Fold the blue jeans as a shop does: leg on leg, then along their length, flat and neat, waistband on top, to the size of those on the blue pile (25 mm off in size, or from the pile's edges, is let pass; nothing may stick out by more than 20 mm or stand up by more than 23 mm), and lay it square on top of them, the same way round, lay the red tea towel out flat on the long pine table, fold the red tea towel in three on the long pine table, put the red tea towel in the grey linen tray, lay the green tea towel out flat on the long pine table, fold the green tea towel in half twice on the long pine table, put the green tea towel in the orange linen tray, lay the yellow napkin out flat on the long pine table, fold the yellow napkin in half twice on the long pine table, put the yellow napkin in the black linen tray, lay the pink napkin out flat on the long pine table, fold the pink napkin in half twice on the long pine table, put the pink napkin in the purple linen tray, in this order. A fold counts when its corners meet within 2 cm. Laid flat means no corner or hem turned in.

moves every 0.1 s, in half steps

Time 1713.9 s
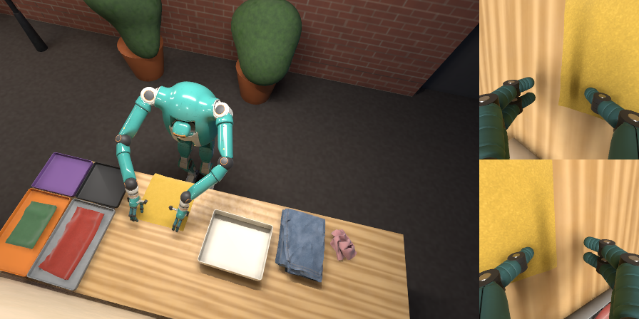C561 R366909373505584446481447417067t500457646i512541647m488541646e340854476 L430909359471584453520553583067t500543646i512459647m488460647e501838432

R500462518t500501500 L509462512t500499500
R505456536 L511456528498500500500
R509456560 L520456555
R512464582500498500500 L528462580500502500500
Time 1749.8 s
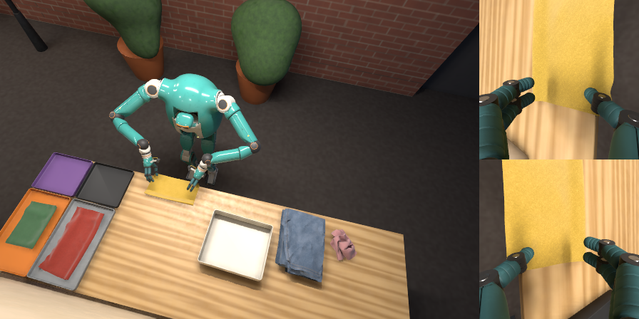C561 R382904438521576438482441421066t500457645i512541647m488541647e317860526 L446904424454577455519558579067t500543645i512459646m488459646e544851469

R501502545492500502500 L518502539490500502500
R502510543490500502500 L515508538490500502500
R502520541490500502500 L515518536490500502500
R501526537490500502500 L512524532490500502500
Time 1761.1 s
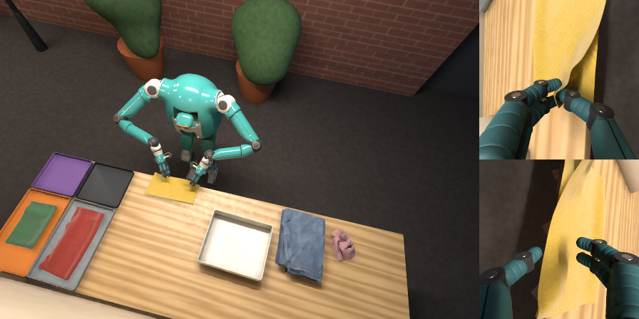C561 R403911447536570438503433426046t500468645i512531647m488531647e322868527 L447904427453570447517566573000t500504646i512495647m488498647e547855474

R543498490500482500500 L494480493
R541498490500484500500 L494478493
R537498491500486500500 L495482495
R531498491500488500500 L497486495
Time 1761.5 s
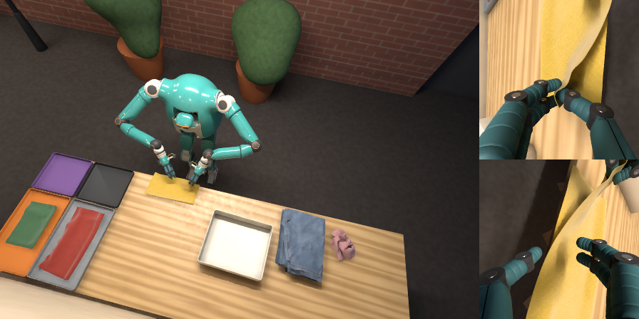C561 R412910445543570443512433427046t500468645i512531647m488531647e325867520 L446900426453570447517566573000t500504646i512495647m488498647e547853472

R523498492500492500500 L497490497
R515500494500494500500 L499494496
R510500498
hold
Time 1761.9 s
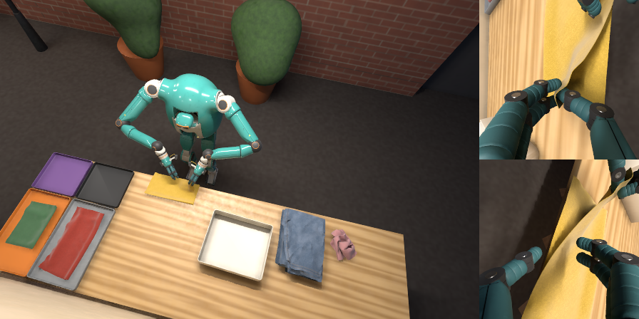C561 R416910444546570445515433428046t500468645i512531647m488531647e327866517 L446899425453570447517566573000t500504646i512495647m488498647e546852471

hold
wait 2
R502500501
R508500500
R514500499
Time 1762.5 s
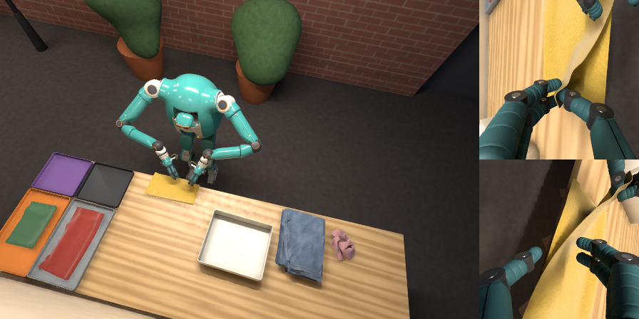C561 R417910444546570445515433428046t500468645i512531647m488531647e327867517 L446899425453570447517566573000t500504646i512495647m488498647e546852471

R515500494500498500500
R519500491
R524500488
R523500486
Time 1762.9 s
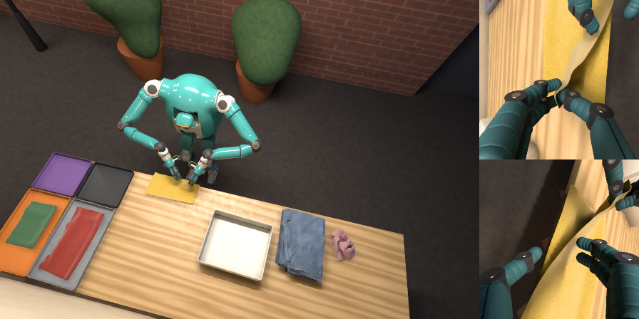C561 R422910442547570446516433428046t500468645i512531647m488531647e330868514 L446899425453570447517566573000t500504646i512495647m488498647e546852471

R519500485
R516498488500498500500
R516498488
R513500485
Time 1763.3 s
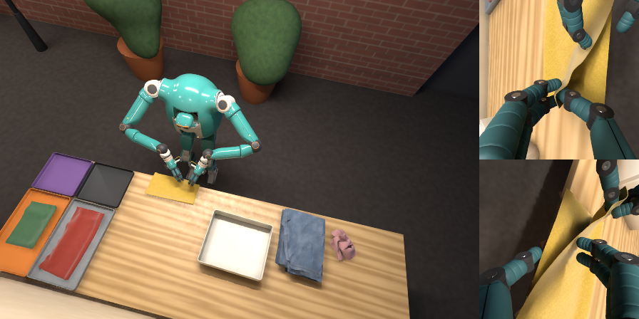C561 R425910439547570446517433428046t500468645i512531647m488531647e334868510 L446899425453570447517566573000t500504646i512495647m488498647e546852471

R510502481
R508500475
R508498473
R504500474
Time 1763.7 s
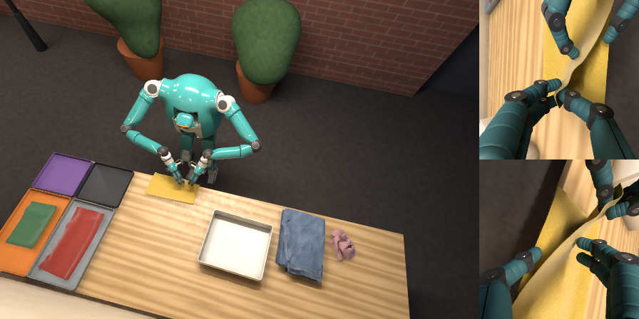C561 R427910434547570446517433428046t500468645i512531647m488531647e337867507 L446899425453570447517566573000t500504646i512495647m488498647e546852471

R503500477
R498500482500502500500
R489502488500504500500
R480500494500506500500
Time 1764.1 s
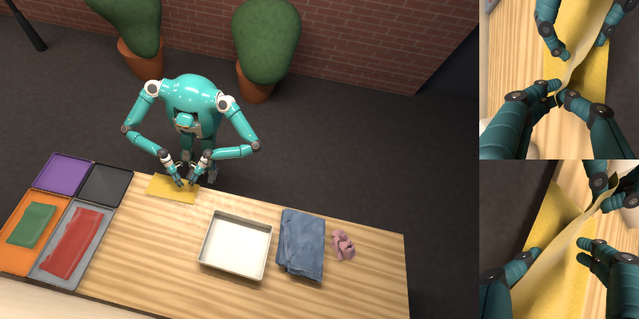C561 R426910430546570445515433427046t500468645i512531647m488531647e338866505 L446899425453570447517566573000t500504646i512495647m488498647e546852471

R473498498500506500500
R472500503500506500500
R473502507500506500500
R475502508500508500500
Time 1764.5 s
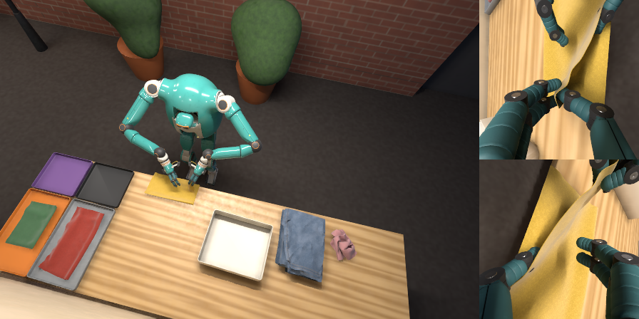C561 R420910431543570443512433427046t500468645i512531647m488531647e335866508 L446899425453570447517566573000t500504646i512495647m488498647e546852471

R479502507500508500500
R479502507500508500500
R479500505500506500500
R477500506500506500500
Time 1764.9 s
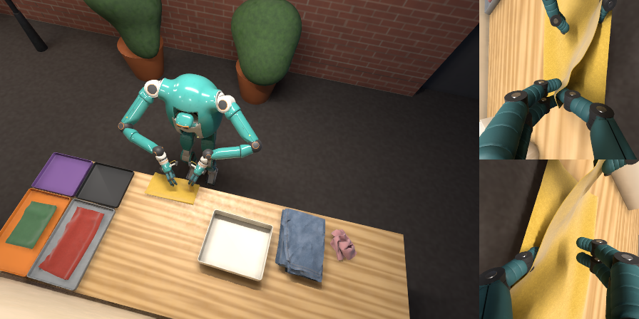C561 R415910432540570441508433426046t500468645i512531647m488531647e332867511 L446899425453570447517566573000t500504646i512495647m488498647e546852471

R477500508500508500500
R475500506500508500500
R477500506500506500500
R479500505500506500500
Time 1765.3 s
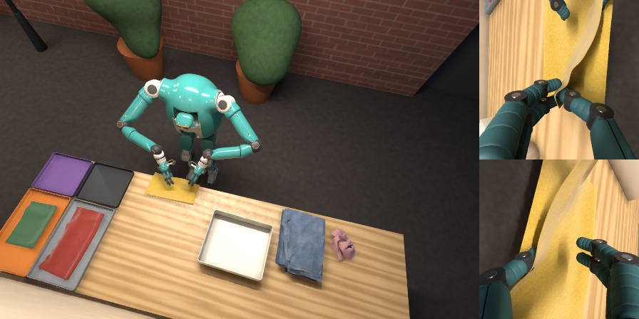C561 R410910434537570439504433426046t500468645i512531647m488531647e329867515 L446899425453570447517566573000t500504646i512495647m488498647e546852471

R478500503500508500500
R481498505500506500500
R484498504500504500500
R486500503500504500500
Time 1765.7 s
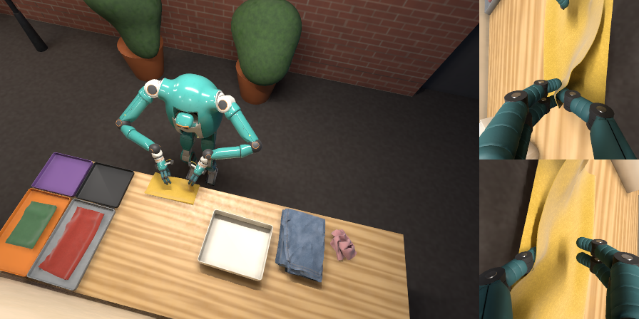C561 R406910434535570437501433426046t500468645i512531647m488531647e327867517 L446899425453570447517566573000t500504646i512495647m488498647e546852471

R490502502
hold
hold
R500500500
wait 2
R496500501500502500500
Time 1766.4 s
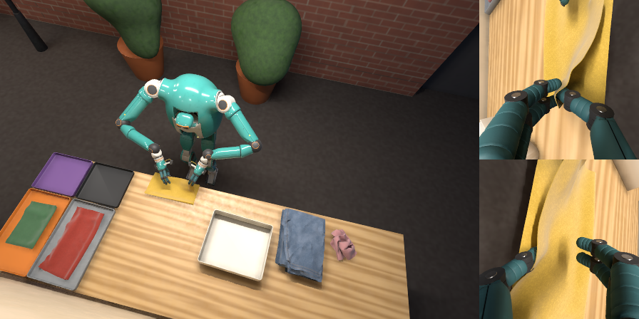C561 R405910435534570437500433426046t500468645i512531647m488531647e326867518 L446899425453570447517566573000t500504646i512495647m488498647e546852471

R494500501e500508508
R490500502500504500500
R487500505500504500500
R481500507500506500500
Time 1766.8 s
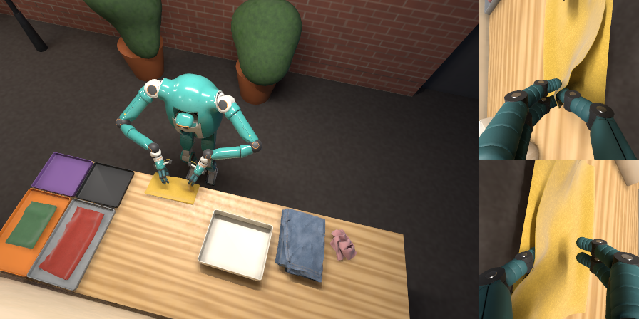C561 R402910435532570436498433426046t500468645i512531647m488531647e326868520 L446899425453570447517566573000t500504646i512495647m488498647e546852471

R479500507500508500500
R479500505500508500500
R477500506500506500500
R477500508500506500500
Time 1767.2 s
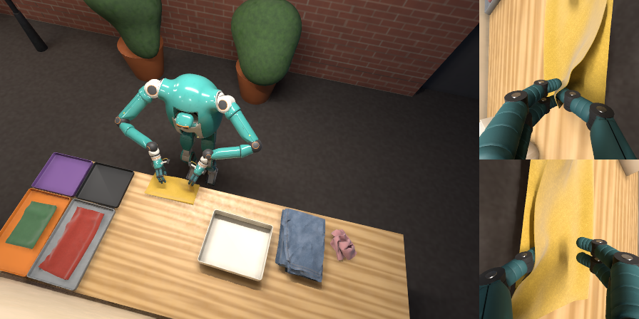C561 R397910437529570434494433426046t500468645i512531647m488531647e324868523 L446899425453570447517566573000t500504646i512495647m488498647e546852471

R479498507500508500500
R479500507500508500500
R479500505500506500500
R477500506500506500500
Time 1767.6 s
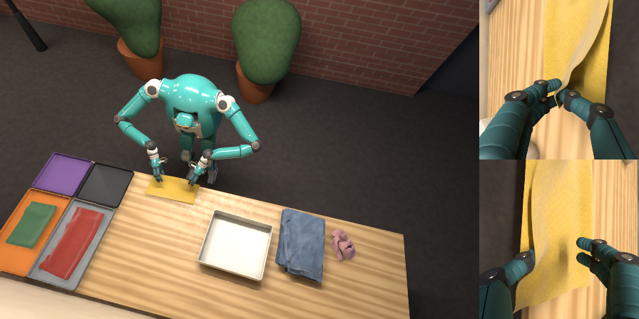C561 R392910438525570433490433426046t500468645i512531647m488531647e322868526 L446899425453570447517566573000t500504646i512495647m488498647e546852471

R477498506500506500500
R477500506500506500500
R479502505
R479502505500504500500
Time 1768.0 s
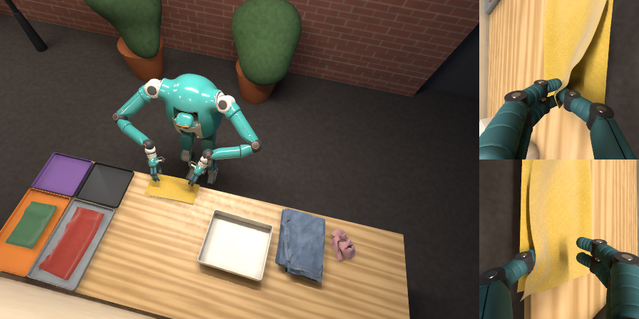C561 R388910439523570432487433427046t500468645i512531647m488531647e320867529 L446899425453570447517566573000t500504646i512495647m488498647e546852471

R479500507500506500500
R480498509500506500500
R480498509500504500500
R481500505500504500500
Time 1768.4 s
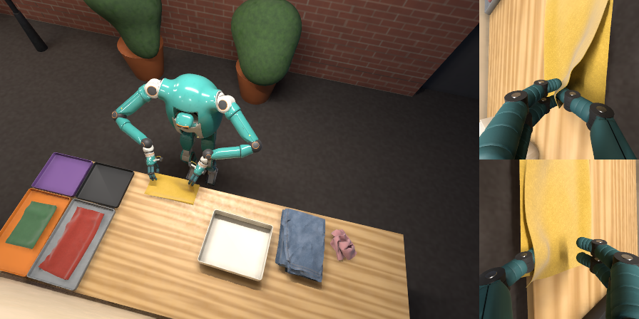C561 R383910441520570431484433427046t500468645i512531647m488531647e318866533 L446899425453570447517566573000t500504646i512495647m488498647e546852471

R484502502500504500500
R488502503
R491502504
hold
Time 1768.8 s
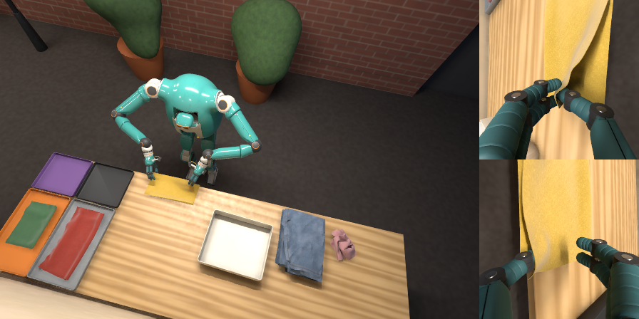C561 R380910441519570431483433428046t500468645i512531647m488531647e316865534 L446899425453570447517566573000t500504646i512495647m488498647e546852471

R498500500
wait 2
R500500502t500505500i500495500m500495500
hold
R501502504t500505500i500495500m500495500
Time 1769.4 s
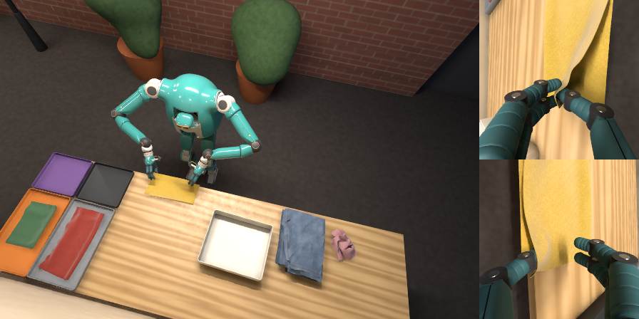C561 R380910442519570431483433428038t500472645i512527646m488527647e316865535 L446899425453570447517566573000t500504646i512495647m488498647e546852471

Rt500505500i500495500m500495500
R501502504t500505500i500495500m500495500
R501502504t500505500i500495500m500495500
R501504504t500505500i500495500m500495500
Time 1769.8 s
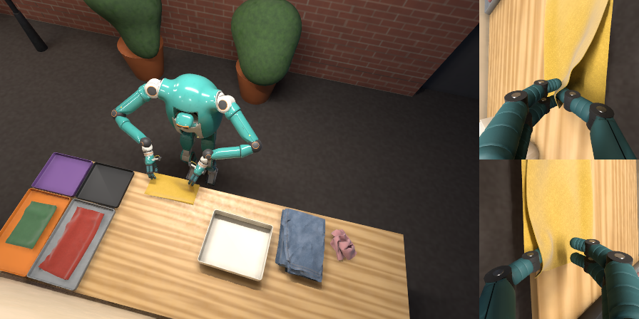C561 R381911443519570431483433428027t500478645i512522646m488522647e316865535 L446899425453570447517566573000t500504646i512495647m488498647e546852471

R501504504t500505500i500495500m500495500
R501504504t500505500i500495500m500495500
R500504502t500505500i500495500m500495500
R500504502t500505500i500495500m500495500
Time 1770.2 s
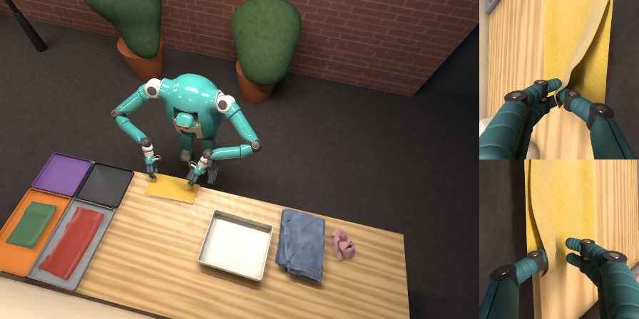C561 R381912443519570431483433428015t500484645i512516647m488516647e316866536 L446899425453570447517566573000t500504646i512495647m488498647e546852471

R501504504t500505500i500495500m500495500
R503502503t500505500i500495500m500495500
R503502503t500505500i500495500m500495500
R501504504t500505500i500495500m500495500
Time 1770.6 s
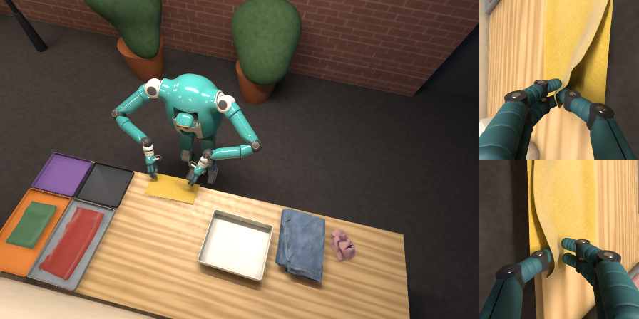C561 R381912444519570431483433428004t500490645i512510647m488511647e316866536 L446899425453570447517566573000t500504646i512495647m488498647e546852471

R501504504t500505500i500495500m500495500
R501502504t500505500i500495500m500495500
R501502504t500505500i500495500m500494500
R499504502t500505500i500495500m500494500
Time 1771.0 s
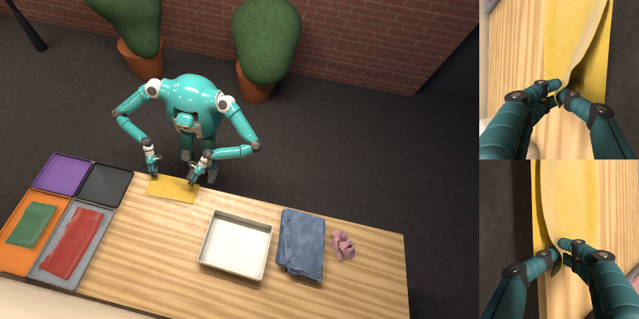C561 R381913445519570431483433428000t500493646i512506647m488506648e317867537 L446899425453570447517566573000t500504646i512495647m488498647e546852471

R499504502t500505499i500494499m500493499
R499504502t500511495i500490496m500490496
R500504502t500521488i500482491m500483491
R500504502t500529482i500476487m500477487
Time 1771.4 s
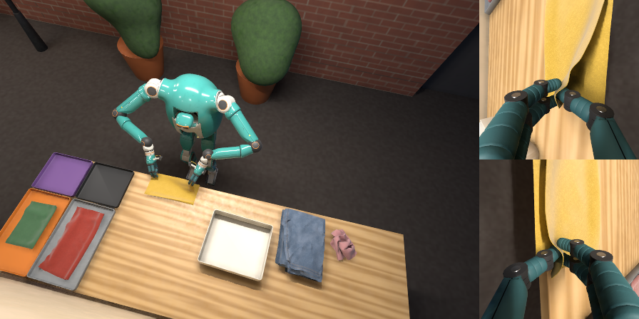C561 R381914445519570431483433428000t500495646i512505647m488504647e317867538 L446899425453570447517566573000t500504646i512495647m488498647e546852471

R501502504i500477487
Rt500527483
hold
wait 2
R499496494 L500498498
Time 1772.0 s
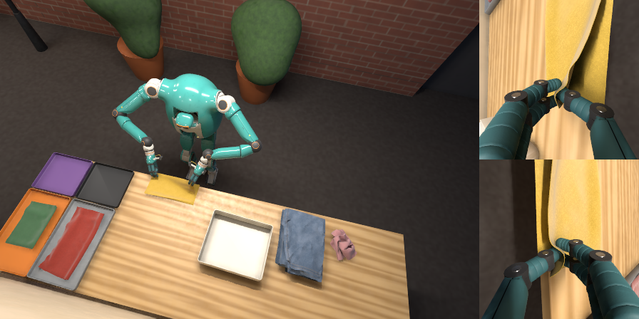C561 R381914446519570431483433428000t500496646i512504647m488504647e317867538 L446899425453570447517566573000t500504646i512495647m488498647e546852471

R499490488 L499496494
R495482481 L499494488
R494476475i500479488 L498492484
R493468471 L499490478
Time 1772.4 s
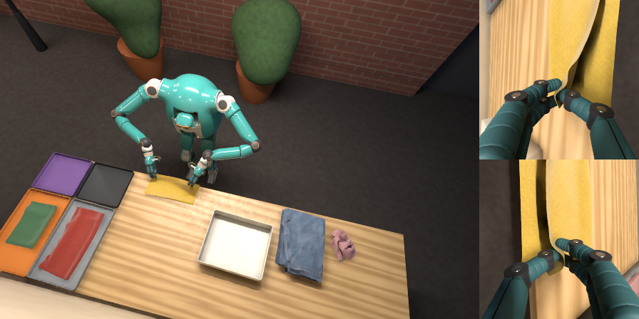C561 R380910441519570431483433428000t500496646i512503647m488503647e316865535 L445897422453570447517566573000t500504646i512495647m488498647e546851470

R496464466 L498486474
R494464466 L498484474
R493462469m500479488 L499482471
R493462469 L499484471
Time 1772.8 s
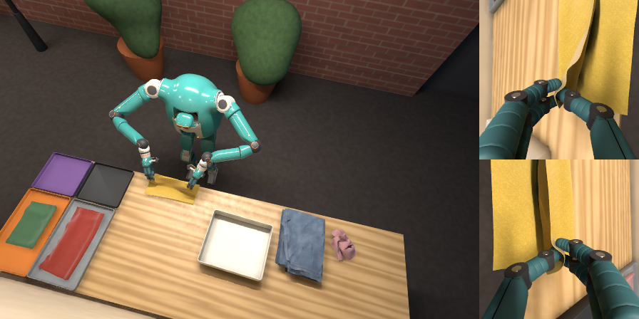C561 R379901434519570431483433428000t500496645i512503647m488503647e316860529 L445894416453570447517566573000t500504646i512495647m488498647e545848468

R494462466 L495484470
R494462465 L494482468
R493460463 L494476468
R494460465 L494474468
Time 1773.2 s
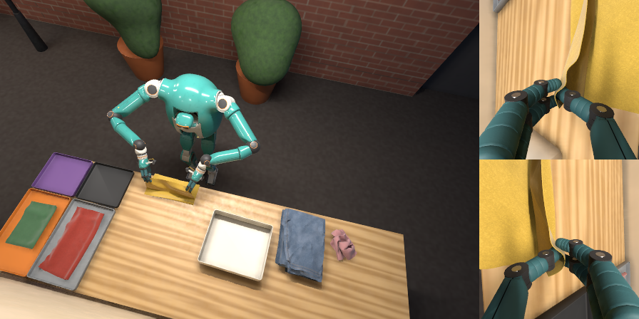C561 R378893426519570431483433428000t500496645i512503647m488503647e316855523 L444889409453570447517566573000t500504646i512495647m488498647e542845465

R494460466 L493474469
R494460466 L494472468
R494460465 L496470466
R494460465 L495470464
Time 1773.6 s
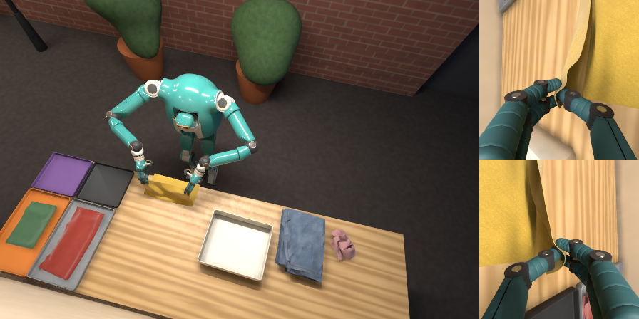C561 R376884419519570431483433428000t500497645i512503647m488503647e317850517 L443883402453570447517566573000t500504646i512495647m488498647e540841462

R493462463 L494472465
R491468461 L492474465
R491476461 L492476465
R490482459 L491482463
